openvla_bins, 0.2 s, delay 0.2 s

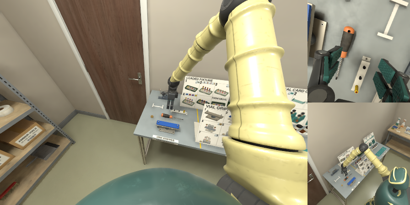R 145 17 903, 0 73 68, 22 -66 71, 76. Camera 749, 0 -73 -68

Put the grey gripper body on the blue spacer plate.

131 103 155 128 128 128 174
